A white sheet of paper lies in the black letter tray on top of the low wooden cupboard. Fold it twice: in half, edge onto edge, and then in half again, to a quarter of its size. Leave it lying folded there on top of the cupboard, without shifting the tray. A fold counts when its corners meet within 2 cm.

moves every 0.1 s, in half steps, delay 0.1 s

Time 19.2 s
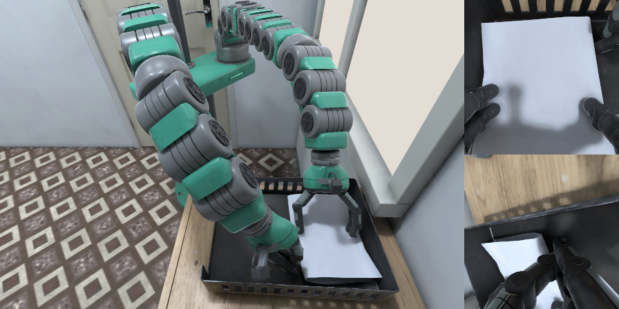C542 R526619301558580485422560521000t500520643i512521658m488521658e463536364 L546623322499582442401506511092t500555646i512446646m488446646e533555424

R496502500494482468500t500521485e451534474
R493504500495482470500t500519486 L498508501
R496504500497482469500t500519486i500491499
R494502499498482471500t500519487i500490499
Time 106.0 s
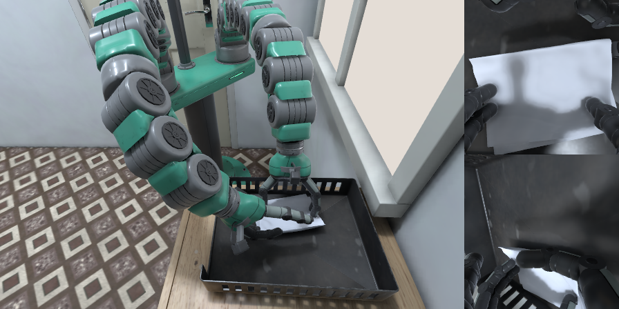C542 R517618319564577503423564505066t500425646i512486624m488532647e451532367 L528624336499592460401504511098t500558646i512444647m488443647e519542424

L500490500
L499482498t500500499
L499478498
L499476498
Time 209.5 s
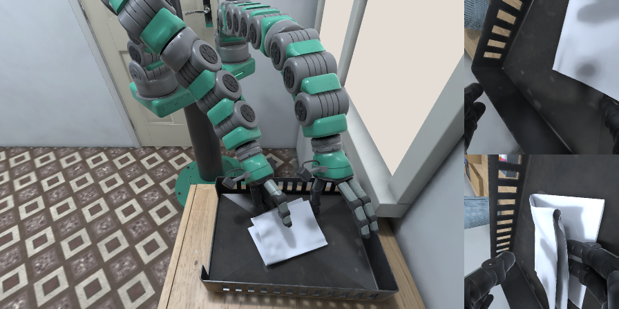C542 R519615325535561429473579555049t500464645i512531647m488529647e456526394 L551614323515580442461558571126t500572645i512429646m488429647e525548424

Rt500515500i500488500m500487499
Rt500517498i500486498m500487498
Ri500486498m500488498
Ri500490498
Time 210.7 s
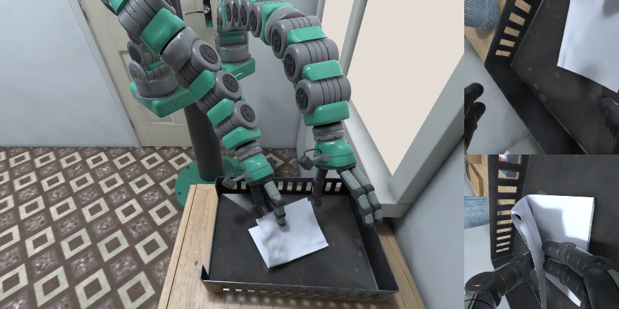C542 R519615325535561429473579555001t500491646i512508647m488508647e456526394 L551606325515580441460559570126t500572645i512429646m488429647e525541426

R501486494508500505500 L506424562502480522500
R502474492513500509500 L502430567504478526500
R501470490514502508500 L502452556505480523500
R504478495513500506500e548452517 L499480539506482520500
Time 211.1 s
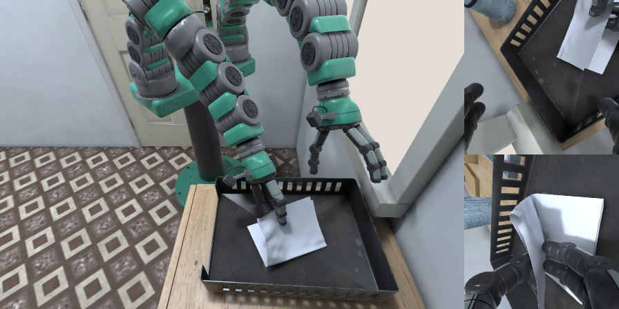C542 R519612324532567433470574560000t500491646i512508647m488508647e461520395 L552591338510581443442552563126t500572645i512429646m488429647e528521436

R505482497510500505500e531468511 L495488529505484516500
R504482495509502506500e509480504 L494492528504486514500
R503480498510500505500e496486498 L494494528504486514500
R501480497512500504500e492486495 L493498530504482517500
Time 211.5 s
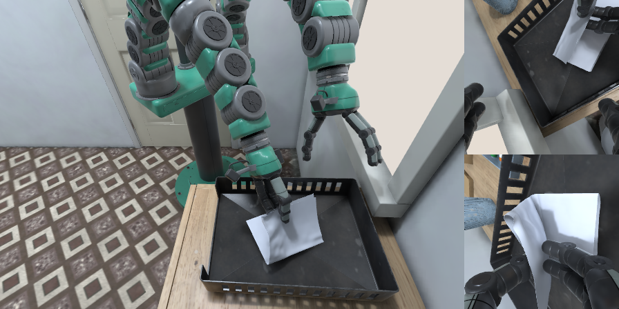C542 R520608323529573438468568565000t500491646i512508647m488508647e469512397 L551588345507584446430543557126t500572645i512429646m488429647e529515441

R506476498512500504500e493486497 L492498531504480517500
R509474499513500506500e493492497 L492498531504480517500
R506474498514500508500 L490500537506478520500
R504474502517502508500 L486502552507472526500
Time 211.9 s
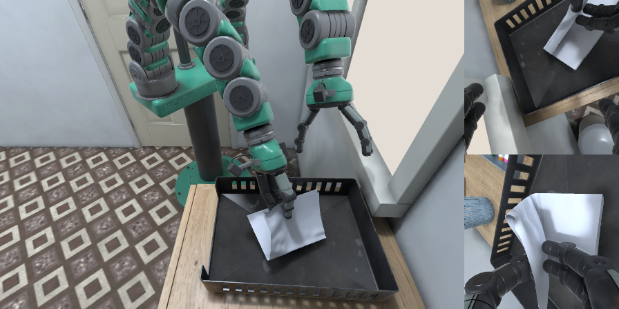C542 R521603323526580446465560572000t500491646i512508647m488508647e466510396 L550588351505585448418533547126t500572645i512429646m488429647e530510445

R501472502518504510500 L482500561506464532500
R501476502516504511500 L481498567507462533500
R502482503513502509500 L484502560508466531500
L492502536506480520500
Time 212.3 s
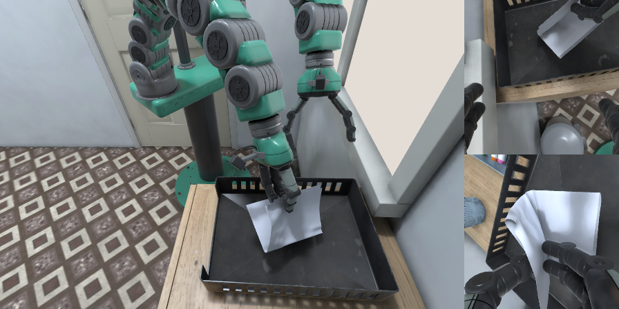C542 R521598323521587456463548579000t500491646i512508647m488508647e467510396 L546588364499587452404512525126t500572645i512429646m488429647e532504454

R500496500
hold
hold
hold
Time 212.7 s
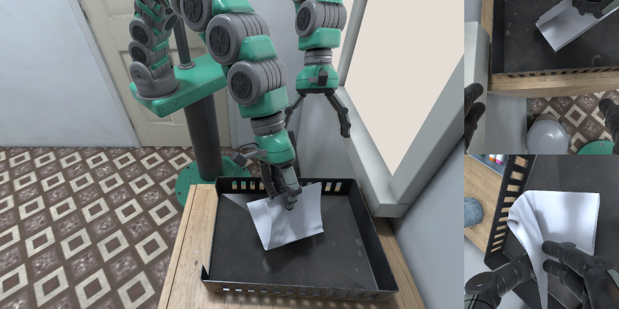C542 R521597324520588457463547580000t500491646i512508647m488508647e469510397 L545588367496588453402506519126t500572645i512429646m488429647e534502457

hold
hold
R496500498
hold
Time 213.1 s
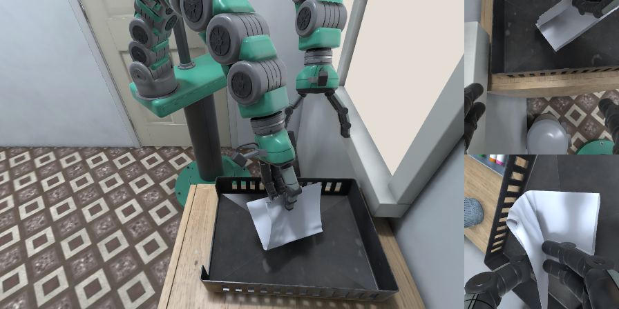C542 R521597324520588457463547580000t500491646i512508647m488508647e469510397 L545588367496588453402506520126t500572645i512429646m488429647e534502456

hold
hold
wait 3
R501492502503490508500
R501484502502478515500
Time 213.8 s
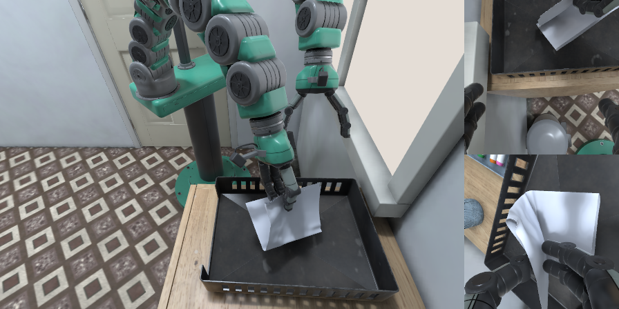C542 R521597323520588457463547580000t500491646i512508647m488508647e469510397 L545588367496588453402506520126t500572645i512429646m488429647e534502456

R502482503500462522500
R500484504498450527500
R499486503496438531500
R501490502493430533500
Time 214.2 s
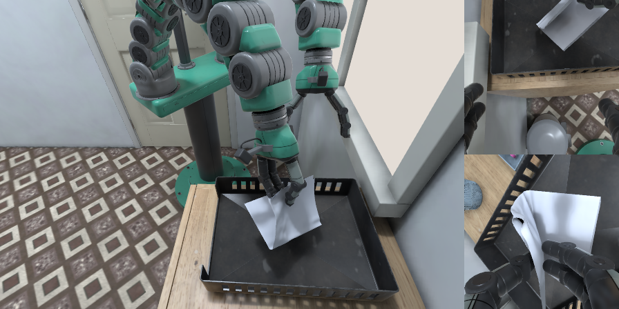C542 R521594324517591462438540567000t500491646i512508647m488508647e472508397 L545588367496588453402506520126t500572645i512429646m488429647e534502456

R499496503488424534500
R498498504486422535500
R498500501488422534500
R500500500488422534500
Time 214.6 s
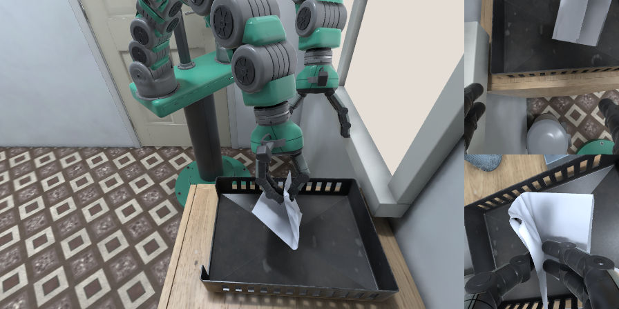C542 R521592325514592464405523522000t500491646i512508647m488508647e474507397 L545588367496588453402506520126t500572645i512429646m488429647e534502456

R500500500488420534500
R501500502487420532500
R500502500487422532500
R499502498485422533500
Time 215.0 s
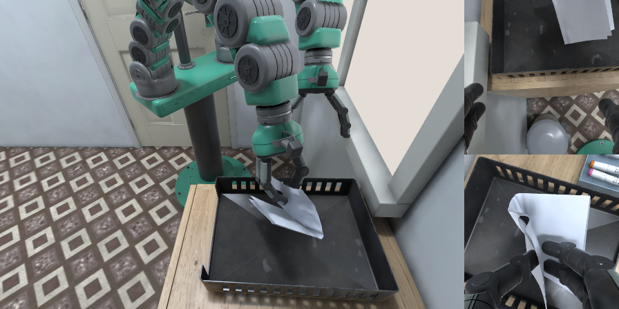C542 R521593325513592463407499465000t500491646i512508647m488508647e475506397 L545588367496588453402506520126t500572645i512429646m488429647e534502456

R499504498483422532500
R500506500480426532500
R501510502477428531500
R499514503477432531500
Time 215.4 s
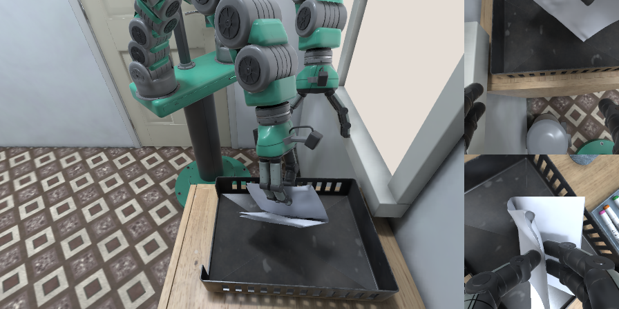C542 R520593324513590459442473423000t500491646i512508647m488508647e475505398 L545588367496588453402506520126t500572645i512429646m488429647e534502456

R499514503477436531500
R499518506477442531500
R499522503476448525500e505498511
R498526504476456522500
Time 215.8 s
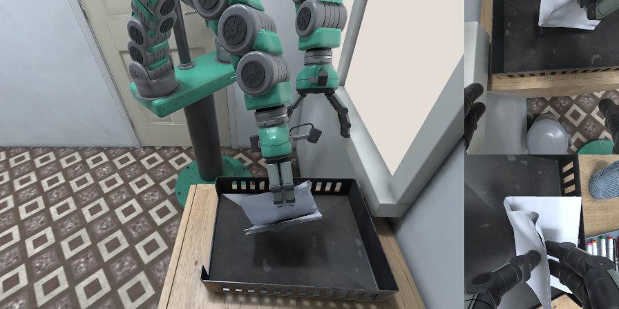C542 R521596325513585449491450414000t500491646i512508647m488508647e474505400 L545588367496588453402506520126t500572645i512429646m488429647e534502456

R495526503479470516500
R498522501481480507500
R499522503483486504500
R499518503486492500500
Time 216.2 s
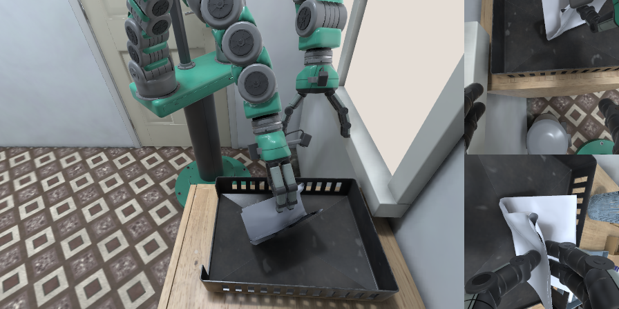C542 R520602325516578439518437424000t500491646i512508647m488508647e479506404 L545588367496588453402506520126t500572645i512429646m488429647e534502456

R498518504491498496500
R499516503492500495500
R501512502491500496500
R498514501491500496500
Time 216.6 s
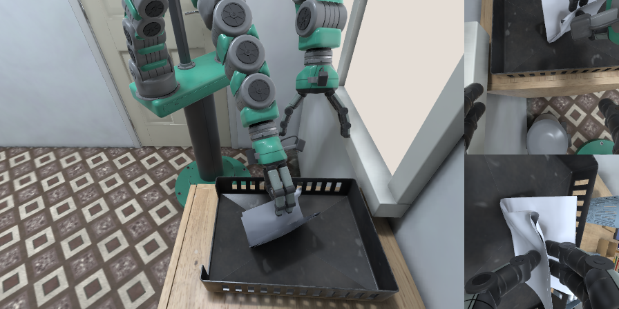C542 R520605326519572433520431431000t500491646i512508647m488508647e487510412 L545588367496588453402506520126t500572645i512429646m488429647e534502456

R501510502491500496500
R500510500491500496500
R498520504491498496500
R495524503493498497500
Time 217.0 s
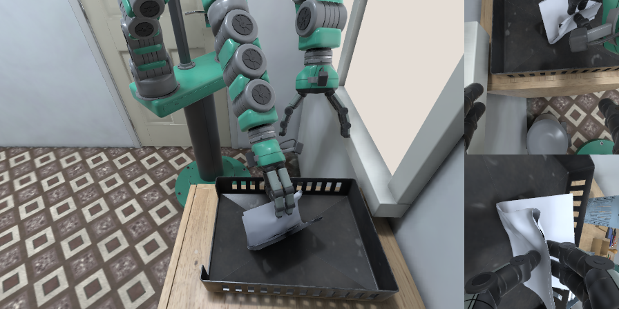C542 R520607326520567428518426436000t500491646i512508647m488508647e494519421 L545588367496588453402506520126t500572645i512429646m488429647e534502456

R495514503
hold
hold
hold
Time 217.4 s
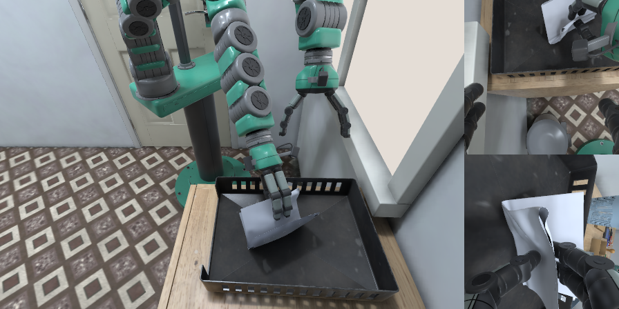C542 R520610327521564426518424438000t500491646i512508647m488508647e496526427 L545588367496588453402506520126t500572645i512429646m488429647e534502456

hold
hold
hold
hold
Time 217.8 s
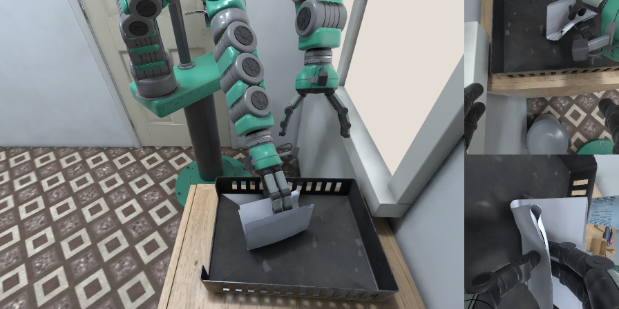C542 R519610327521564427518424438000t500491646i512508647m488508647e496526426 L545588367496588453402506520126t500572645i512429646m488429647e534502456

hold
hold
hold
hold
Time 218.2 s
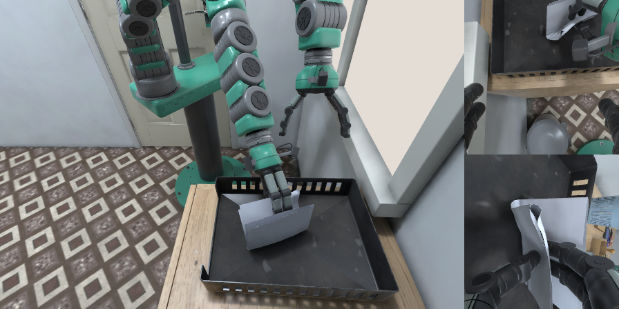C542 R520610327521564427518424438000t500491646i512508647m488508647e496526426 L545588367496588453402506520126t500572645i512429646m488429647e534502456

R500502500
R501508502
R499516503498498501500
R498518504498496501500
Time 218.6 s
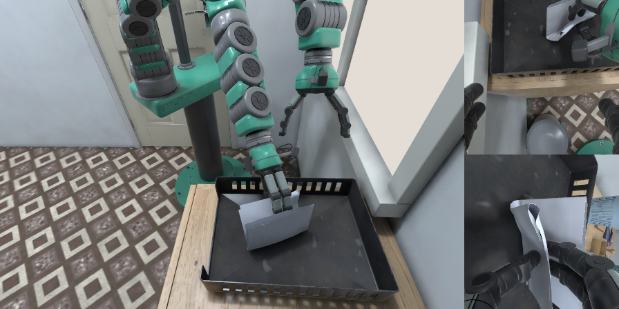C542 R520611327521565427518424438000t500491646i512508647m488508647e496527427 L545588367496588453402506520126t500572645i512429646m488429647e534502456

R496520505500496500500
R497520507
R497518507500498500500
hold
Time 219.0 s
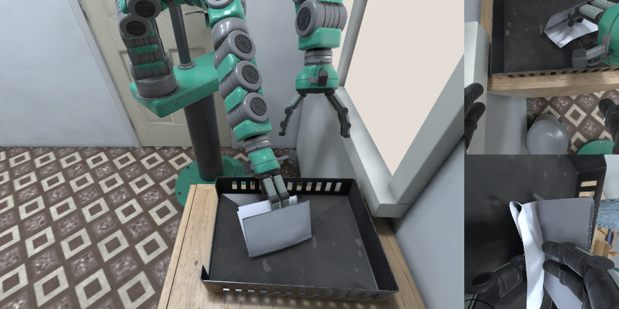C542 R519615328522564427519423439000t500491646i512508647m488508647e496533429 L545588367496588453402506520126t500572645i512429646m488429647e534502456

R500504500500498500500
hold
R500500500
hold
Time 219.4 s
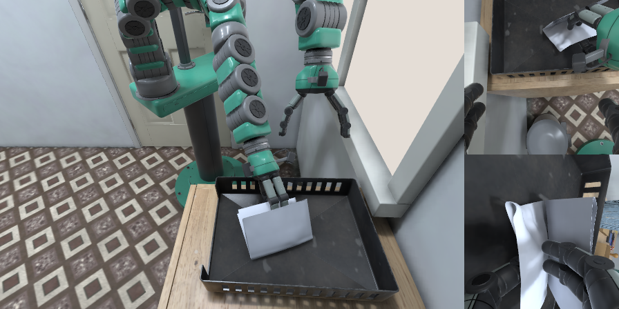C542 R519617328523564427520423439000t500491646i512508647m488508647e496535430 L545588367496588453402506520126t500572645i512429646m488429647e534502456

hold
hold
R501500502
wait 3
Rt500488500i500505500m500505500
hold
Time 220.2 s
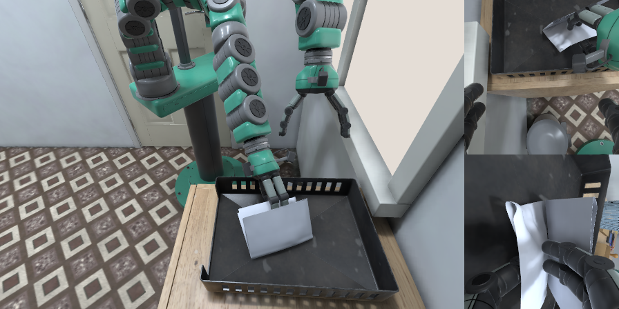C542 R519616328523564427520423439000t500491646i512508647m488508647e496535430 L545588367496588453402506520126t500572645i512429646m488429647e534502456

Rt500490500
hold
hold
hold
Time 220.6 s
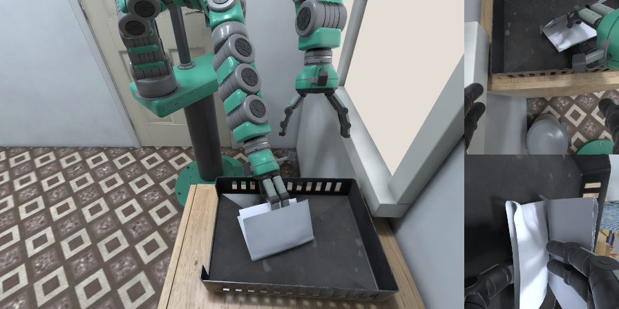C542 R519616328523564427520423439016t500479646i512513647m488513647e496535430 L545588367496588453402506520126t500572645i512429646m488429647e534502456

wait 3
R494494509508494502500e494466483
R486490519515488505500e482436469
R480488525519484507500e470420457
R477486524519482507500e458414449
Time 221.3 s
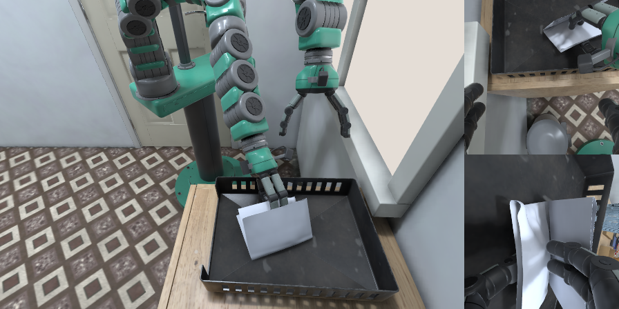C542 R518615330526568431524427436017t500479646i512513647m488513647e495529428 L545588367496588453402506520126t500572645i512429646m488429647e534502456

R479482523519482507500e446414444
R482476523517484508500e440418446
R481466522513486506500e438424461
R479456523509490504500
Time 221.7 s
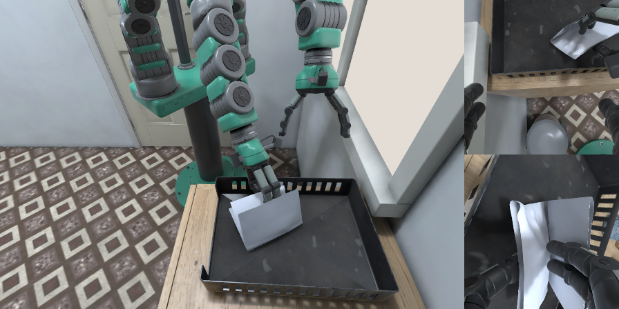C542 R514612336529577443536436432017t500479646i512513647m488513647e486513418 L545588367496588453402506520126t500572645i512429646m488429647e534502457

R476446522
R475444521
R480460513
hold
